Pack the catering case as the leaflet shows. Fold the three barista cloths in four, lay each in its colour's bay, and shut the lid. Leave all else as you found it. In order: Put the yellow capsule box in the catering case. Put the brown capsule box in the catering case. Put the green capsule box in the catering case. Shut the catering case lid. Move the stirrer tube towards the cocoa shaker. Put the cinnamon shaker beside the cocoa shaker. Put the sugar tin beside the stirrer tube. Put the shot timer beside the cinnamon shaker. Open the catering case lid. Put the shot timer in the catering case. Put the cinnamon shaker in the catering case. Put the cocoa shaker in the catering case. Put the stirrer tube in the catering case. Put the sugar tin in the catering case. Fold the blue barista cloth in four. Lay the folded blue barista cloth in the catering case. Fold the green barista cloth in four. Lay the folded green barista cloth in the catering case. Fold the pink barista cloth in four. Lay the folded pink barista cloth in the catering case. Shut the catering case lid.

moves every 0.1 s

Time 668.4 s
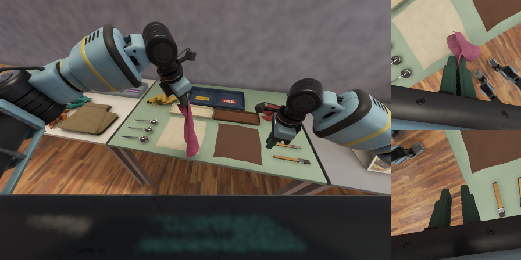C548 R568605322501600500536499593015e626567275 L487578350518595524557510419002e408542308 E500549

L500469484491496500500
L500468485492497500500
L500481491495498500500
hold
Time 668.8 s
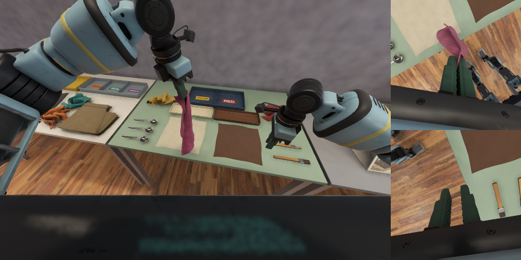C548 R568605322501600500536499593015e626567275 L487564343517598514562500421002e410536308 E500549

L500500500
hold
hold
hold
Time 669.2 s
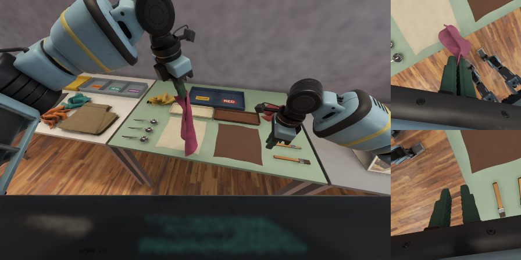C548 R568605322501600500536499593015e626568275 L487564343517598513562500421002e410536308 E500549

hold
hold
hold
hold
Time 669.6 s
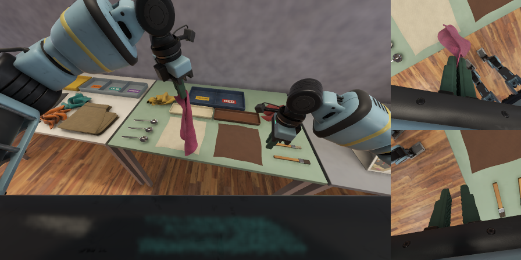C548 R568605322501600500536499593015e626567275 L487564343517598513562500421002e410536308 E500549

hold
hold
hold
hold
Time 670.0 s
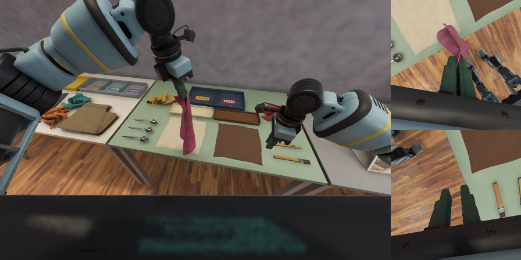C548 R568605322501600500536499593015e626567275 L487564343517598513562500421002e410536308 E500549

hold
hold
hold
hold
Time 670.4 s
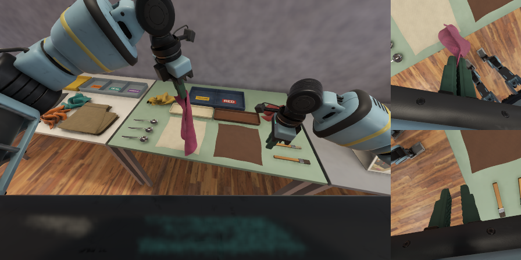C548 R568605322501600500536499593015e626567275 L487564343517598513562500421002e410536308 E500549

hold
hold
hold
hold
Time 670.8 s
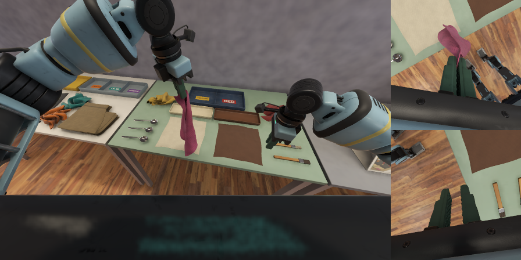C548 R568605322501600500536499593015e626567275 L487564343517598513562500421002e410536308 E500549

hold
hold
hold
hold
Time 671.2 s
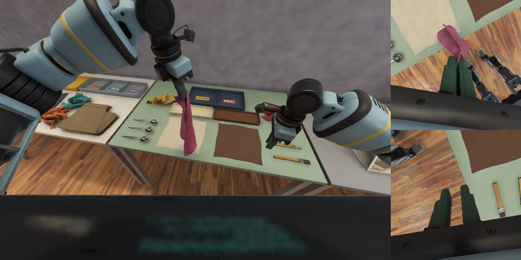C548 R568605322501600500536499593015e626568275 L487564343517598513562500421002e410536308 E500549

hold
hold
hold
hold
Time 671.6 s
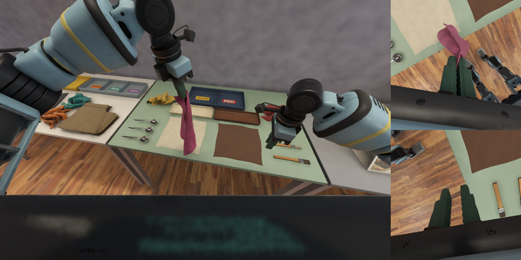C548 R568605322501600500536499593015e626568275 L487564343517598513562500421002e410536308 E500549

hold
hold
hold
hold
hold
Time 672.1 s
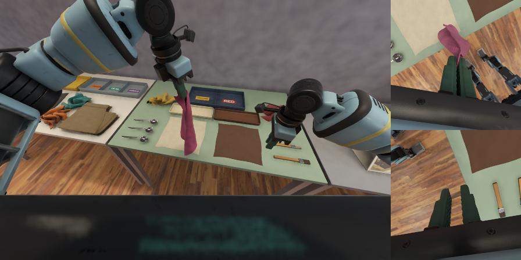C548 R568605322501600500536499593015e626568275 L487564343517598513562500421002e410536308 E500549

hold
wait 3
R498502503504495497500 L500500500500502500500
R496503505508490494505 L501500500500504500500
R495504507509488494500 L501500500500505500500
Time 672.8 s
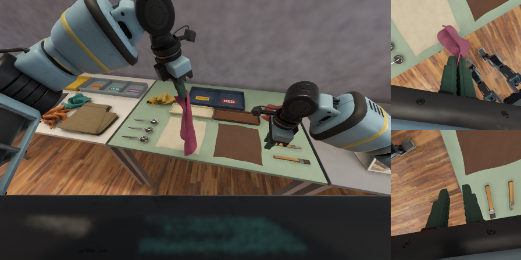C548 R567606323506599508526491596020e626568276 L488564343518598513559500419002e410536308 E500549

R495504507509488494500 L500499500500505500500
R495504507509488493500 L500499500500505500500
R495503507509488493500 L500499501500504500500
R495504506509488494500 L500500501500504500500
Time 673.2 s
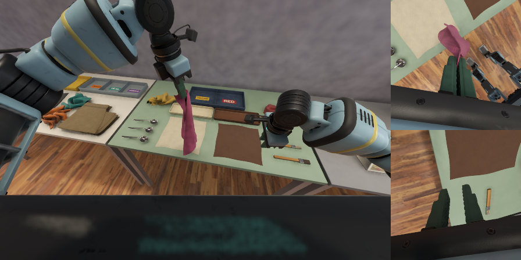C548 R565607326512597521509477597020e624569278 L487564343518598512553500415002e410536308 E500549

R495504507509488494500 L501500500500505500500
R495503507509488494500 L501500499500505500500
R495503507509488494504 L500500500500505500500
R495503507509488493500 L500500501500505500500
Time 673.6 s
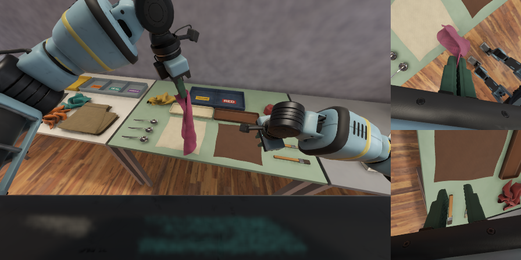C548 R562609330516591539486463592024e624570278 L488564343519598510546500411002e411537309 E500549

R494503506509488493500 L500500500500504500500
R494503506510488494500 L500500500500504500500
R495503506510488494500 L500500501500505500500
R495502506509488494500 L501500501500505500500
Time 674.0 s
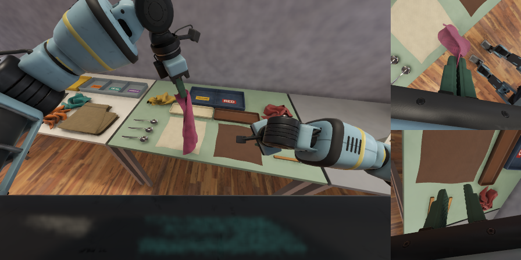C548 R560610332516583553468454583024e624571277 L488564343520598509541500409002e411537309 E500549

R494502506509488494500 L501500500500505500500
R494503506509488493500 L500500500500505500500
R493503506509488493505 L500500500500505500500
R493503506509488494500 L500500500500504500500
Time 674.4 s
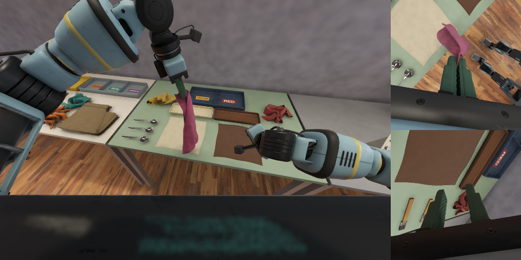C548 R557611335513572568446447566029e624572276 L488564343520598507533500405002e411537309 E500549

R494503506509488494500 L500499500500504500500
R493502505509488494500 L500499500500505500500
R492501504509488494500 L500500500500505500500
R490501503509489494500 L500500501500505500500
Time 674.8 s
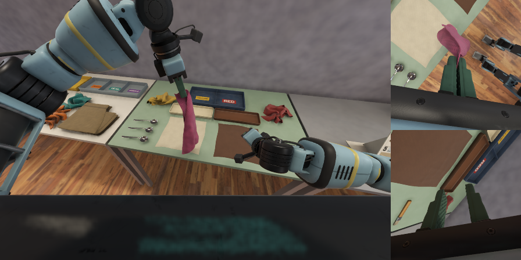C548 R554612337506563577433445550029e625574274 L488564343521598506527500404002e411538309 E500549

R487500501509489494503 L500500501500505500500
R485499499510488494500 L500500500500505500500
R485499498510488493495 L501500500500504500500
R485499498509488493500 L501500500500504500500
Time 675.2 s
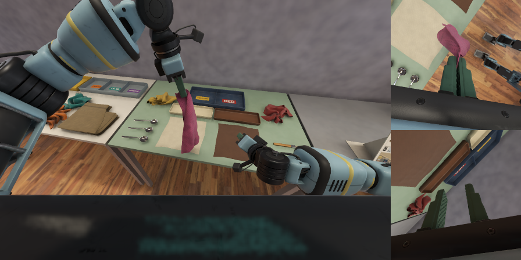C548 R548612337498551586420447529029e624576274 L488564344521598505520500402002e412538309 E500549

R484499498509488494500e500500500 L500500500500505500500
R484499498509488494500 L500500500500505500500
R485499498509488494500 L500500500500505500500
R485501497509488494500 L500501501500505500500
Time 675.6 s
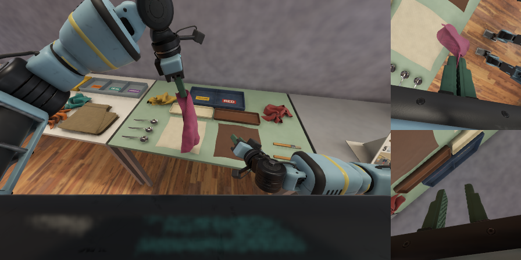C548 R540612336484538591411454504027e624577274 L488564344522598503512500401002e413538309 E500549

R485500497509488493500 L501500501500504500500
R485499497509488493504 L501499500500504500500
R485499497509488494500 L500499500500505500500
R485499497509488494497 L500500500500505500500
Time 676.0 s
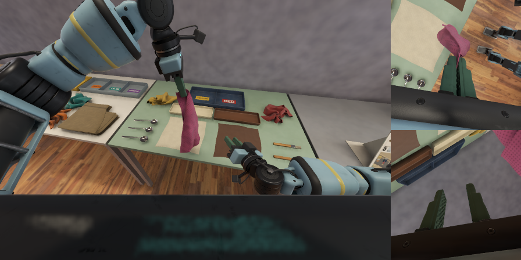C548 R533611335471528592408464482030e624578273 L488564344522598501504500400002e413538310 E500549

R484499497509488494500 L500500500500505500500
R484500496509488494500 L500500501500505500500
R483500496509488494500 L500500501500505500500e500497500
R483500496509487493500 L500500500500505500500
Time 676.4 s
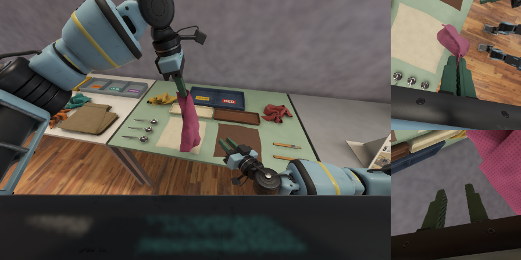C548 R526611333456519588411477461029e623579273 L488564344522598499497500400002e414538310 E500549

R484500496509488493500 L500499500500504500500
R485499496509488494505 L500499500500504500500
R485499496509488494500 L500500500500505500500
R485500495509488493497e498496505 L500500500500505500500
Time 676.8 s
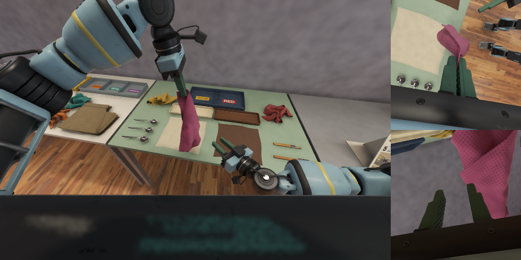C548 R519611331442512581418493443034e623578274 L488564344522598498490500401002e414538310 E500549

R485501495508489494500 L500500500500504500500
R491500498505493497500
L500500500500501500500
hold
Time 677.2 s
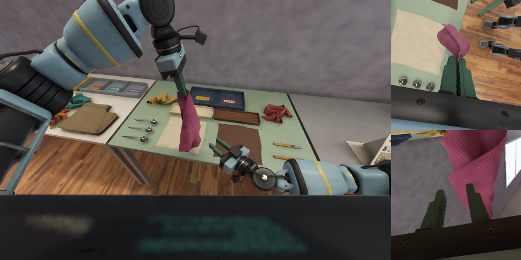C548 R516611330436510576423500436031e622578276 L488564344522598497487500401002e414538310 E500549

R500500500
hold
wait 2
L501501501501507500500
L502502502501515501500
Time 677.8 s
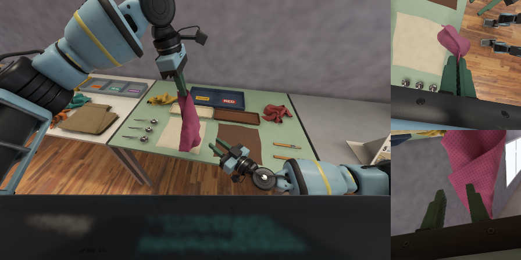C548 R516611330436510576423500436031e622578276 L489564345521598496479501402002e415538310 E500549

L503503502500518501500
L503502501500518501500
L502502501501517501500
L502502501501517501500e506493500
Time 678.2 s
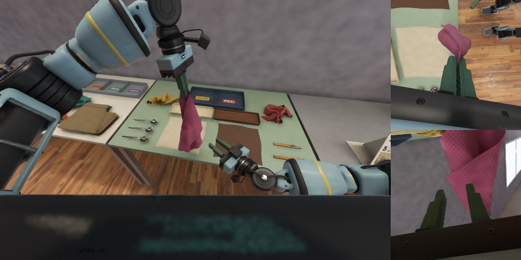C548 R516611330436510576423500436031e622578276 L490565345518598492454501411002e419539311 E500549

L501502502501517501500e505488500
L501501503501517501500e506492500
L501503503501517501500e508498501
L502502502501517501500e508498501
